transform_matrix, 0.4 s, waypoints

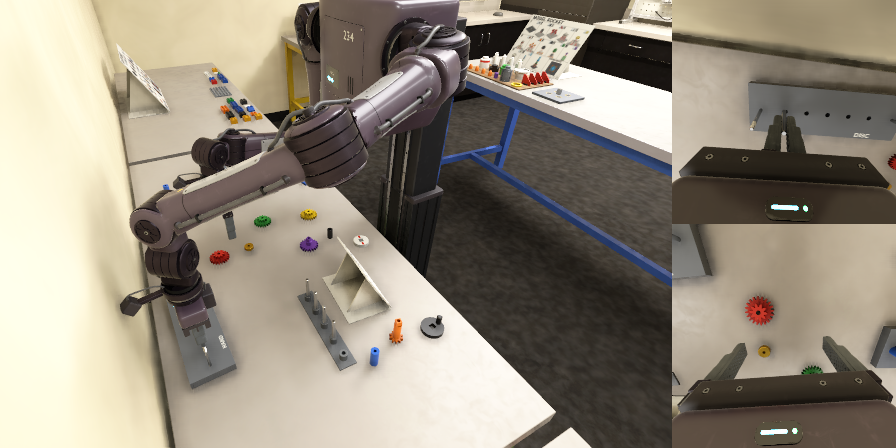R 425 -129 81, 0 0 -100, 0 -100 0, 110. L 576 200 70, 0 0 -100, 0 -100 0, 7. Base. Camera 574 739 699, -40 -69 -60, -87 50 0
right matrix: 1.000 0.000 -0.003 0.425 0.000 -1.000 -0.002 -0.129 -0.003 0.002 -1.000 0.081; gripper: 0.110
left matrix: 1.000 0.001 -0.003 0.576 0.001 -1.000 0.001 0.200 -0.003 -0.001 -1.000 0.070; gripper: 0.007
base: 0.000 0.000 0.000

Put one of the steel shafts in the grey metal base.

right matrix: 1.000 0.000 -0.003 0.425 0.000 -1.000 -0.003 -0.129 -0.003 0.003 -1.000 0.082
left matrix: 1.000 0.001 -0.001 0.575 0.001 -1.000 0.000 0.198 -0.001 0.000 -1.000 0.070; gripper: 0.000
